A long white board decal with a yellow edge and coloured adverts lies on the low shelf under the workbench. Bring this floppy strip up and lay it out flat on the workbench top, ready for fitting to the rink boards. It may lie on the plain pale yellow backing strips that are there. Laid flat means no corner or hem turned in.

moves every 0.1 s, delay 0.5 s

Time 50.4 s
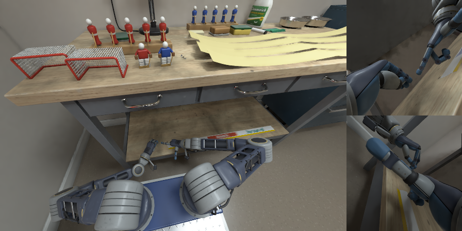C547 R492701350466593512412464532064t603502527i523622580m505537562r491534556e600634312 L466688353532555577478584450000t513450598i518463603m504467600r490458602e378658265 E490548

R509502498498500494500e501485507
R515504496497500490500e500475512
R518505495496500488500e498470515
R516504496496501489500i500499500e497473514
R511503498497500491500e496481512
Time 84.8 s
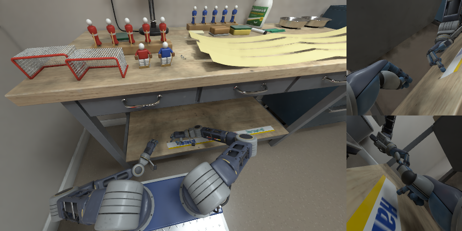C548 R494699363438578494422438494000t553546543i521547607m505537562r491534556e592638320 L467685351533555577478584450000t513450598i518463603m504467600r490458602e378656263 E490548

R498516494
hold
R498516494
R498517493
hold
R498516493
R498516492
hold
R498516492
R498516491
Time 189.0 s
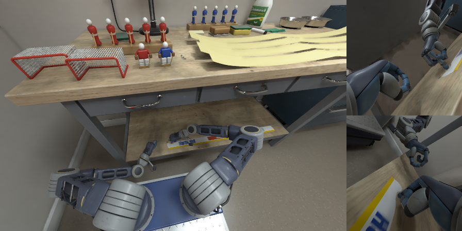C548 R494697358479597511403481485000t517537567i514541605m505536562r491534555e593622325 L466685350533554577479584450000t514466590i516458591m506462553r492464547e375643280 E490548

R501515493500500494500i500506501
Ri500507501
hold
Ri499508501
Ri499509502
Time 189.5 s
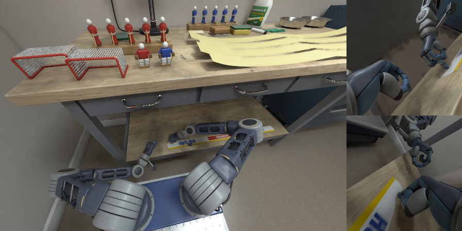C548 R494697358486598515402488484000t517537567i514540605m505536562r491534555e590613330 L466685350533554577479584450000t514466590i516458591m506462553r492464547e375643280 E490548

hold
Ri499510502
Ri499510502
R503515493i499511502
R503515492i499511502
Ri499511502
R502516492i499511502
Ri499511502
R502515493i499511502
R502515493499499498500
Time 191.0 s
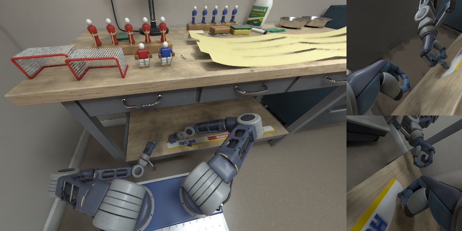C548 R494697357488598516402490484000t517537567i514542605m505536562r491534555e588610332 L466685350533554577479584450000t514466590i516458591m506462553r492464547e375643280 E490548

Ri499512502
R502515493
hold
hold
R502515494
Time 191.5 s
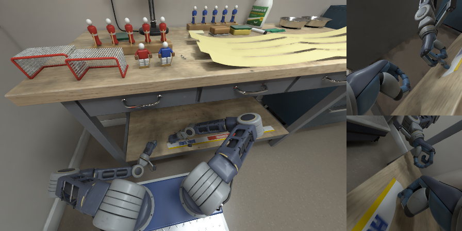C548 R494697357488598516402490484000t517537567i514542605m505536562r491534555e588609332 L466685350533554577479584450000t514466590i516458591m506462553r492464547e375643280 E490548

hold
hold
hold
R502515493
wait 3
R502515492i500510501
Ri500510501
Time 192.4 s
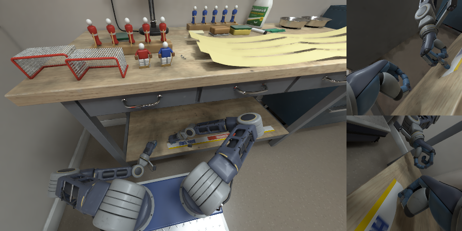C548 R494697356488598516402490484000t517537567i514543605m505536562r491534555e588609332 L466685350533554577479584450000t514466590i516458591m506462553r492464547e375643280 E490548

R502515492i500510501
Ri500509501
R502515492i500509501
R502516492i500509501
Ri500509501
R503515491i500509501
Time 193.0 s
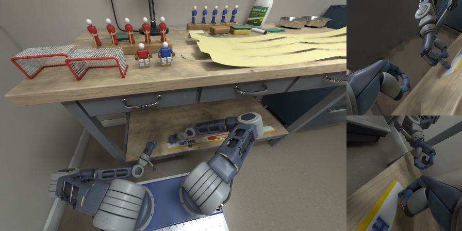C548 R494697356487598516402490484000t517537567i514544606m505536562r491534555e588608332 L466685350533554577479584450000t514466590i516458591m506462553r492464547e375643280 E490548

Ri500509501
Ri500508501
R502516491i500508501
Ri500507501
R502515490i500507501
Ri500507501
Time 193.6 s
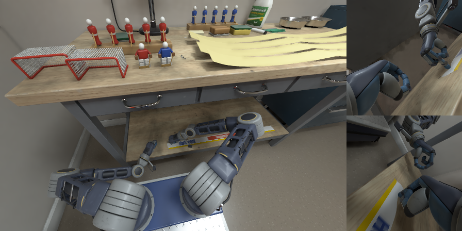C548 R494697356487598517402490484000t517537567i514544606m505536562r491534555e588608332 L466685350533554577479584450000t514466590i516458591m506462553r492464547e375643280 E490548

Ri500507501
R503516490i500507501
Ri500506501
hold
hold
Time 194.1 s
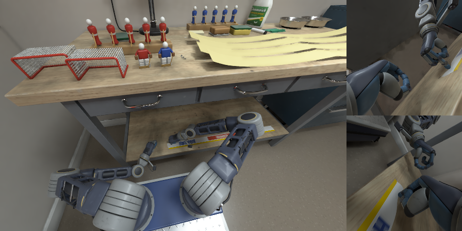C548 R494697356487598517402490485000t517537567i514544606m505536562r491534555e588608332 L466685350533554577479584450000t514466590i516458591m506462553r492464547e375643280 E490548

R502516489i501505501e499510503
Ri501505501e504520496
Ri501505500e509530490
Ri501504500e508535488
Re505529491
Ri501504500
Ri501504500
Ri501504500
Ri501504500
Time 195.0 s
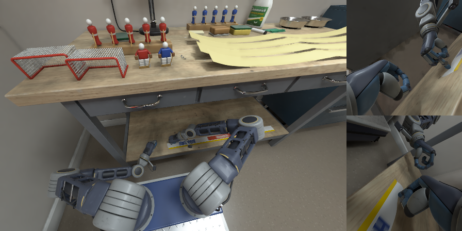C548 R494697356487598517402490485000t517537567i514544606m505536562r491534555e592616327 L466685350533554577479584450000t514466590i516458591m506462553r492464547e375643280 E490548

Ri501503500
R502514491i501503500
R502512495i501503500
R501507498i501503500
R501502501i501503500
R501495503i501502500
R503489503i500502500
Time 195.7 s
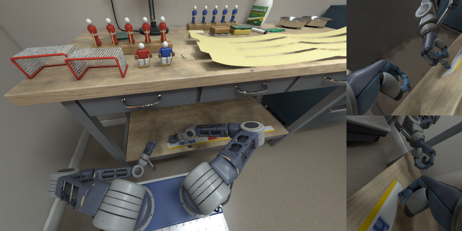C547 R494699358487598517402490484000t517537567i514544606m505536562r491534555e592620329 L465687352533554577479584450000t514466590i516458591m506462553r492464547e375645282 E490548

R503487503i499500500
Ri499498499
R500498500
hold
hold
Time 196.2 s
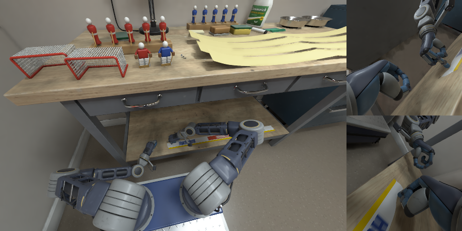C547 R494697359489598514402491484000t517537567i515543605m505536562r491534555e592618329 L465687352533554577479584450000t514466590i516458591m506462553r492464547e374645282 E490548

R501499500499500501500 L496500494500502500500
R503498500499501502500i500501501 L492499488500505500500
R506497500499501503500 L487498480499508500500
R507496499498501503500 L483497474499510501500
R509495499497502504500 L477495468499513501500
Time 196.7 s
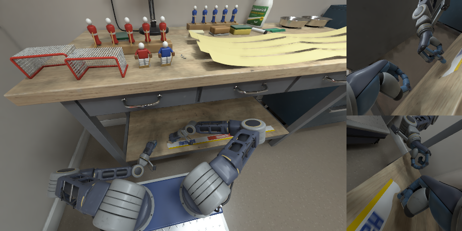C547 R495695359489598514402492484000t517537567i515538604m505536562r491534555e592617329 L465687352533554577479584450000t514466590i516458591m506462553r492464547e374645282 E490548

R511494500497503505500i500501500 L473494463499515500500
R512494500496502505500 L470494461499512500500
R511495499496502505500 L469494461500509500500
R511494499497502506500 L468493462501508500500
R511494499497503506500 L468493462500507500500
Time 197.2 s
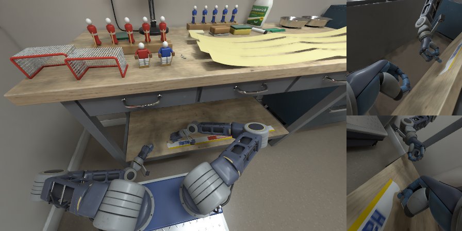C547 R498694359484598511402486486000t517537567i515540604m505536562r491534555e596620324 L458686341544556571470583453000t514466590i516458591m506462553r492464547e369630276 E490548

R511494499497503505500 L468492463498502501500
R511494500497502505500 L468492463497496502500
R511494499496502506500 L467492464497492502500
R511495499496502506500 L467492465497491502500
R510495500497502505500 L471492470497492503500
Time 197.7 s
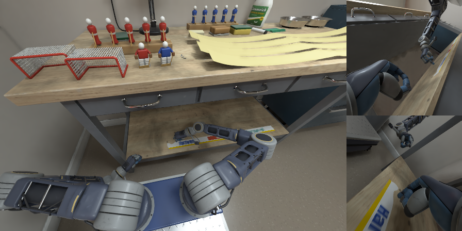C547 R504691358475597506404475492000t517537567i515540604m505536562r491534555e601628313 L441682320555556561462583458000t514466590i516458591m506462553r492464547e366607269 E490548

R508495500498502504500 L476493475498493503500
R506496499 L482495482498495502500
R505498499499501502500 L487497487498497501500
L493498493499498500500
hold
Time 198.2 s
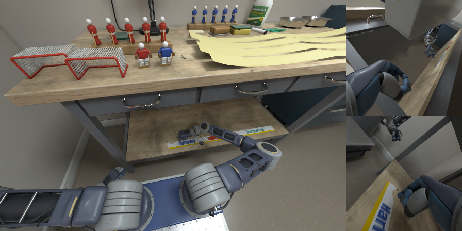C547 R509688358465594501406465498000t517537567i515540604m505536562r491534555e604634305 L424678301545562564464578449000t514466590i516458591m506462553r492464547e368593253 E490548

hold
hold
hold
hold
hold
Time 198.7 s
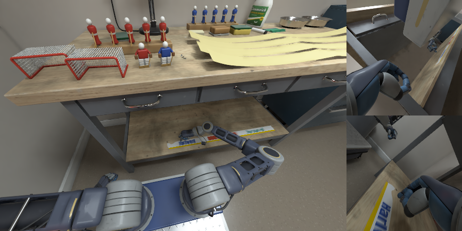C547 R511687358462593500407462500000t517537567i515540604m505536562r491534555e604635302 L417677295540565565466576445000t514466590i516458591m506462553r492464547e369588249 E490548

hold
R508498499500501501500
R517498497500503501500
R526497496501505502500e508506469
R534496494501507504500e508507461
R544494493501509505500e510497456
R552493491501510505500e510492452
R555491490502511506500e508489451
R554490489502512506500e504492453
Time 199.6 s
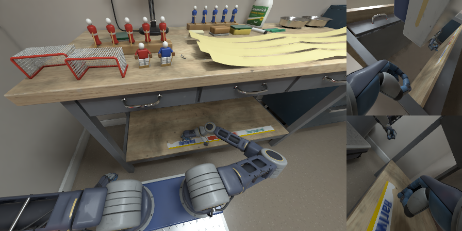C547 R517686357461592502408461503000t517537567i515540604m505536562r491534555e607636295 L418677296540565565466576445000t514466590i516458591m506462553r492464547e369588249 E490548

R554489488502512506500e502488456
R553488488501512507500e499492460
R553486487501512507500e497492462
R552486486502513507500e496491465
R550485485502514506500
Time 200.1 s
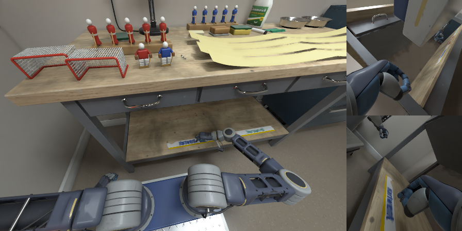C547 R544682353453587513415451520000t517537567i515540604m505536562r491534555e611633270 L418677296540565565466576445000t514466590i516458591m506462553r492464547e369589249 E490548

R548484484500514504500
R543483484499515501500e498463475
R539483484498517499500e501431487 Le500500500
R538483483496518497500e498417495
R538482483496519496500e493424501
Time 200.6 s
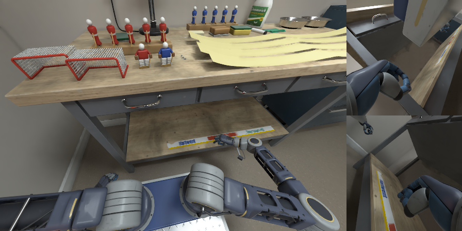C548 R572673344448580528429440537000t517537567i515540604m505536562r491534555e609627247 L418675294540565565466576445000t514466590i516458591m506462553r492464547e369587247 E490548

R536479483496519496500e488432503
R534477483496518497500e484438504
R532475483497518497500e481443506
R529473484497518497500e478447507
R526468485496518497500e475449508
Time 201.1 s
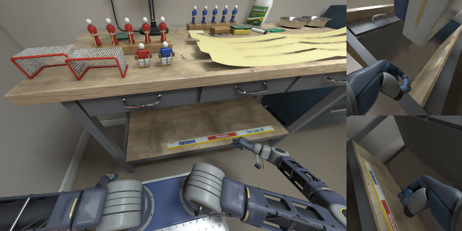C547 R596665336462584540444445562000t517537567i515540604m505536562r491534555e607597243 L418677296540564565466576445000t514466590i516458591m506462553r492464547e369589249 E490548

R524463485496517498500e471450510
R521456486497515498500e468451512
R517452488498512499500e466454518
R513455491498509500500e468460522
R509461493498507500500e471468523
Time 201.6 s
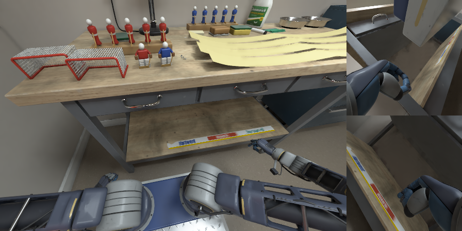C548 R612650326480588543464452580000t517537567i515540604m505536562r491534555e596564244 L418675294540565565466576445000t514466590i516458591m506462553r492464547e369587247 E490548

R506470495499506500500e477477519
R504478497499504500500e483484515
R502488498e491492508
Re497497503
hold
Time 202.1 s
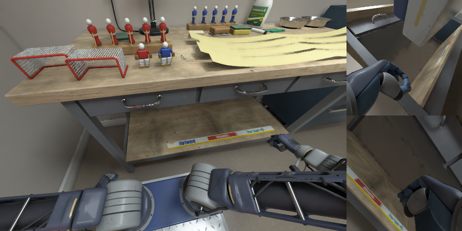C548 R621627320491590542481457588000t517537567i515540604m505536562r491534555e579541253 L418675294540565565466576445000t514466590i516458591m506462553r492464547e369587247 E490548

hold
hold
R500498500 L501498500
R500495500e500495499 L501496500e500497497
R500492499e500491499 L500492500e500493497
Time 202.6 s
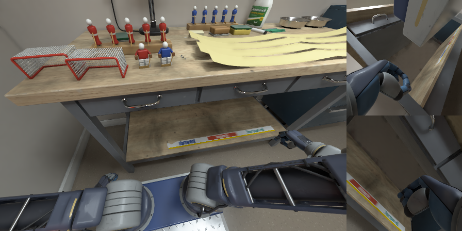C547 R621623322492591541484458589000t517537567i515540604m505536562r491534555e575539260 L418677296540565565466576445000t514466590i516458591m506462553r492464547e369589249 E490548

R500489499e500488500 L499489499e500489498
R500486500e500486500 L500486499e500486500
R500482500e500482500 L500482500e500483500
R500479499e500479500 L500479500e500480500
R500477499e499478500 L500477499e500477500
R500474500e497477500 L500474499e501475500
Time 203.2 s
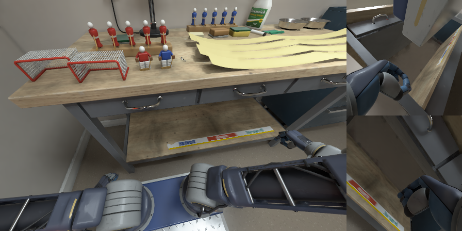C548 R622620319492591541484458589000t517537567i515540604m505536562r491534555e575536258 L418674294540564565466576445000t514466590i516458591m506462553r492464547e370585246 E490548

R501474500e497477500 L500474500e501474500
R501476500e498478500 L500476500e501476500
R500479499e499479500 L500479500e500479500
R500480499e499479500 L500479500e500480500
R500480500e500479500 L500479500e500480500
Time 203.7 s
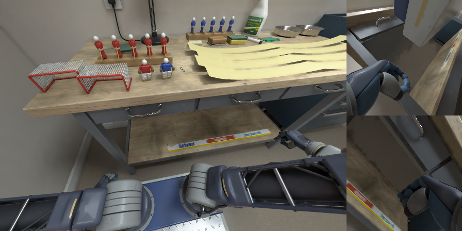C548 R622620321492591541484458589000t517537567i515540604m505536562r491534555e575538260 L419674297541565565466576445000t514466590i516458591m506462553r492464547e370587250 E490548

R500479500e500479500 L500479499e500479500
R500479500e500479500 L500480499e500481500
R500479499e499479500 L500479500e500480500
R500480499e500479500 L500479500e500480500
R500478499e499479500 L500478500e500479500
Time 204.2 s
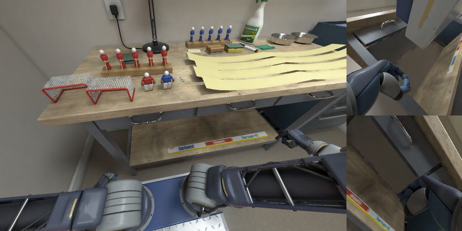C548 R627622325492591541483458589000t517537567i515540604m505536562r491534555e579539263 L423676298540565565467576445000t514466590i516458591m506462553r492464547e375588250 E490548

R500480500e500480499 L501480499e499481500
R500479500e500480499 L501479499e500480500
R500480499e500479500 L500479500e500480500
R501479499e500479500 L500479500e500480500
R500480500e500479500 L500480500e500481500
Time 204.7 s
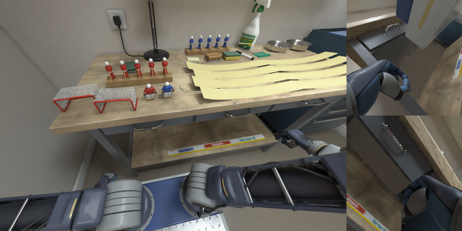C548 R623615323492591541484458589000t517537567i515540604m505536562r491534555e575533262 L419669297540565565466576445000t514466590i516458591m506462553r492464547e372581249 E490548

R500480500e500479500 L500480499e500481500
R500478499e499478500 L500478499e500479500
R501478499e499478500 L500478500e500478500
R500479499e500479500 L500479500e500480500
R500478500e499479500 L500478500e500479500
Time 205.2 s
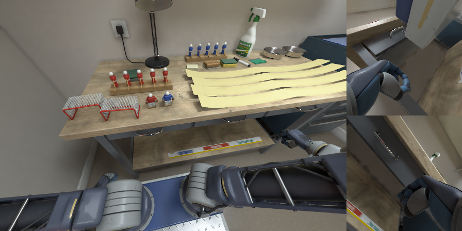C548 R627618318492591541483458589000t517537567i515540604m505536562r491534555e579535256 L423672290540565565467576445000t514466590i516458591m506462553r492464547e376584242 E490548

R500478500e499479499 L500478499e500479500
R500480499e500479499 L500479499e500480500
R500479499e500479500 L500479500e500480500
R500479500e500479500 L500480500e500480500
R501479500e500479500 L500479499e500480500
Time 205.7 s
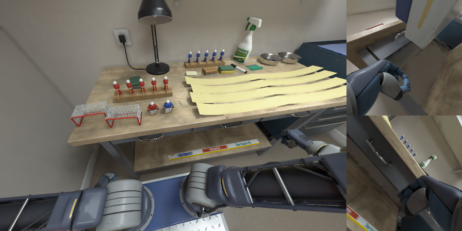C548 R622621320492591541484458589000t517537567i515540604m505536562r491534555e574538259 L418675295541565565466576445000t514466590i516458591m506462553r492464547e370587248 E490548

R500479499e500479500 L500478499e500479500
R500478499e499478500 L500478500e500479500
R500479499e500479500 L500479500e500480500
R501479499e500479500 L500479499e500479500
R500478500e499479500 L500478499e500479500
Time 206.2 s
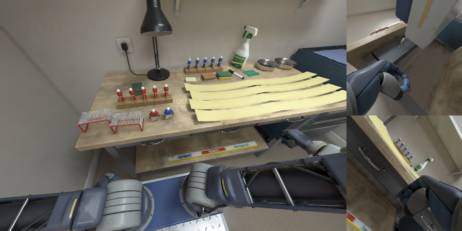C547 R622618323492591541483458589000t517537567i515540604m505536562r491534555e575535260 L419672294540565565467576445000t514466590i516458591m506462553r492464547e371584246 E490548

R500479500e500479500 L500479500e500480500
R500480499e500479500 L500479500e500480500
R500480499e500479500 L500479499e500480500
R500479499e500479499 L500479499e500480500
R500479499e500479499 L501480500e500480500
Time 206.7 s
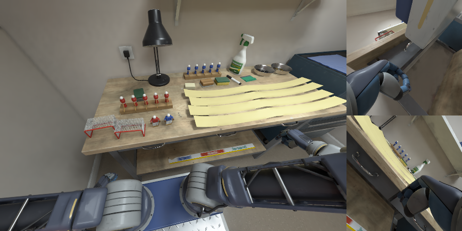C548 R626618322491591541482458589000t517537567i515540604m505536562r491534555e579535260 L423672292539565566467576444000t514466590i516458591m506462553r492464547e376584244 E490548

R501480499e501480500 L500481500e499482500
R500483500e502481500 L500483499e499484500
R500487500e502484499 L500486499e499487500
R500490499e501489499 L500490500e499491500
R500493499e500493500 L500494500
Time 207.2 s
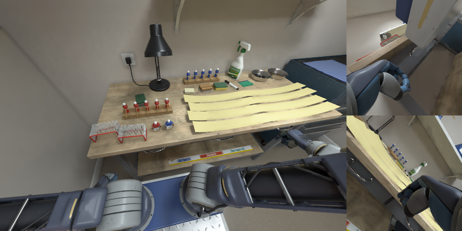C548 R626620325492591541483458589000t517537567i515540604m505536562r491534555e579537263 L423674298540565565467576445000t514466590i516458591m506462553r492464547e375585250 E490548

hold
L501498499
hold
hold
hold
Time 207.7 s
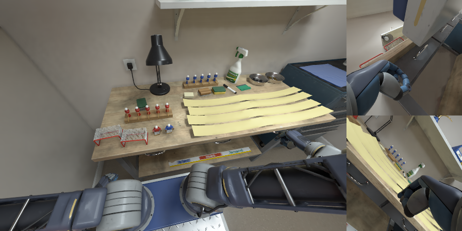C548 R624623321492591541484458589000t517537567i515540604m505536562r491534555e578539259 L421677295540565565466576445000t514466590i516458591m506462553r492464547e372589248 E490548

Rt500500501
Rt500499513i499511503m500501507r500499503
Rt498486531i500530504m499507525r500499518
Rt496462535i501538502m499531540r498519541
Rt496457524i503534498m499549534r498549543
Rt497465507i503523496m499545518r498551528
Rt499482498r500536507
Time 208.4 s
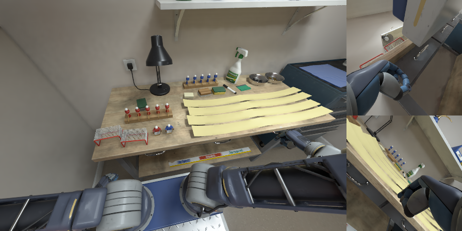C548 R627624322492591541483458589000t517537570i515542605m505536563r491534556e581539260 L424678294540565565467576445000t514466590i516458591m506462553r492464547e376589246 E490548

Rm500511499r500518498
Rr500509498
Rm500502500
hold
R500496503501501500500
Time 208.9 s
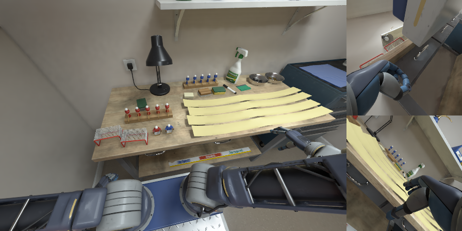C548 R627624322492591541483458589080t513493604i517587605m503586606r489581604e581539260 L424678294540565565467576445000t514466590i516458591m506462553r492464547e376589246 E490548

R499491507501503500500e492494511
R497484513502504500500e487489519
R495479520503504500500e483487522
R493475527503506500500e479486522
R492472534504508500500e476486519
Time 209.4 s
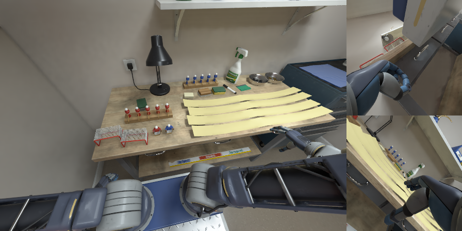C548 R627623322492590542484457589080t513490603i517589604m503590605r489590602e581539260 L424678294540565565467576445000t514466590i516458591m506462553r492464547e376589246 E490548

R490475540504508500500e479488515
R489484545503507500500e485493513
R488492547502505500500e492497513
R487497548500503500500e498500514
R485498548
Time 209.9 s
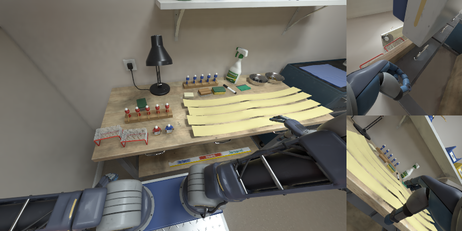C548 R621612334497588547494453588080t513490603i517589604m503590605r489590602e568533270 L421678295540565565466576445000t514466590i516458591m506462553r492464547e372589247 E490548

R485499548499500500500
R484499548
R484499548499500499500
R484499547498500499500
R484499547
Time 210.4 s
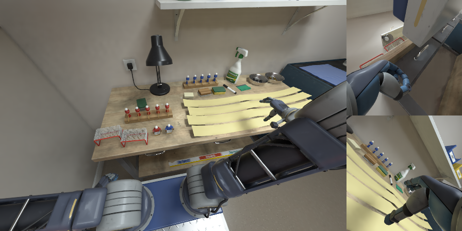C548 R614607362500587549500451587080t513490603i517589604m503590605r489590602e564531277 L421678295540565565466576445000t514466590i516458591m506462553r492464547e372589247 E490548

R484499547499500500500
R484499547499500500500
R484498548499500500500
R485498548499500500500
R486502548496499500500
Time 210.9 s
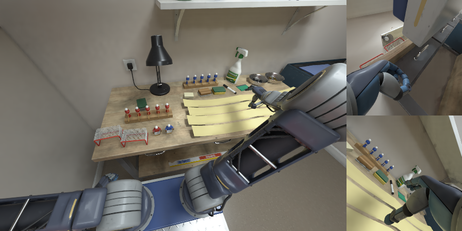C548 R609607387500589546499454589080t513490603i517589604m503590605r489590602e570534289 L424678294540565565467576445000t514466590i516458591m506462553r492464547e376589246 E490548

R486506547493497499500
R486511547492496499500
R488516545492496499500
R489518540492496500500
R491517532493497500500
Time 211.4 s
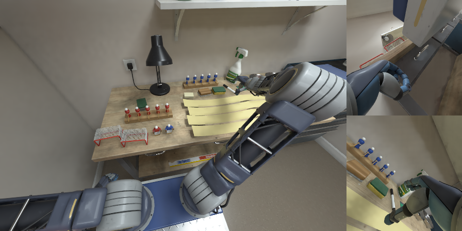C548 R599608416499591541498459591080t513490603i517589604m503590605r489590602e572540304 L424678294540565565467576445000t514466590i516458591m506462553r492464547e376589246 E490548

R493514524495498499500
R496510517497498499500
R498505509498499500500
hold
R500499500
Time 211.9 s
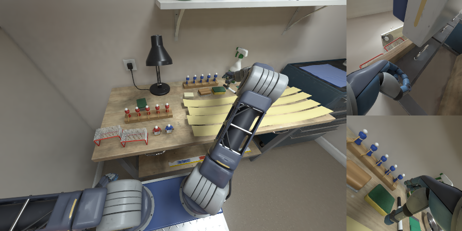C548 R592617434498596528492472596080t513490603i517589604m503590605r489590602e563554328 L421678295540565565466576445000t514466590i516458591m506462553r492464547e372589247 E490548

hold
hold
R500502500498500500500
R499505502495500500500
R497512503492501499500
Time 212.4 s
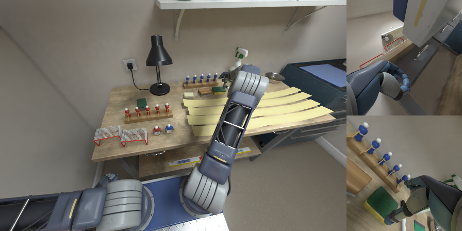C548 R592620440498597524489476596080t513490603i517589604m503590605r489590602e565559334 L424678294540565565467576445000t514466590i516458591m506462553r492464547e376589246 E490548

R498519504489501499500
R498524503490501499500
R499525501492501499500
R500522500
R500519500
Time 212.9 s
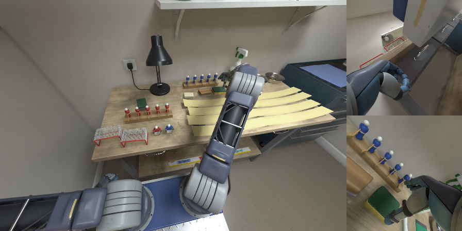C548 R592623441499598517490483598080t513490603i517589604m503590605r489590602e562562338 L424678294540565565467576445000t514466590i516458591m506462553r492464547e376589246 E490548

R500514499500500500500
R500510499
R501506499
hold
hold
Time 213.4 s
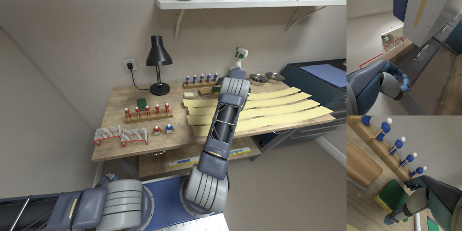C548 R589635441500600506492494599080t513490603i517589604m503590605r489590602e558570343 L421678295540565565466576445000t514466590i516458591m506462553r492464547e372589247 E490548

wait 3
R500498499
hold
hold
Rt500503501i500498501m500498500r500497500
Rt500510501i500495501m500495500r500494500
hold
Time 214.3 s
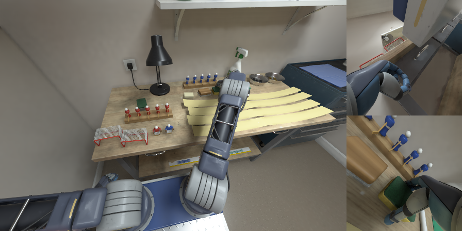C548 R591638442500600506491494599080t513490603i517589604m503590605r489590602e561571344 L424678294540565565467576445000t514466590i516458591m506462553r492464547e376589246 E490548

Ri500495501m500496500r500494500
Rt500505500i500495500m500495500r500494500
Rt500506500r500494500
Rt500507500m500495500r500494500
Rt500507500i501497500m500495500r500494500
Rt500506500i501496500m500495500r500494500
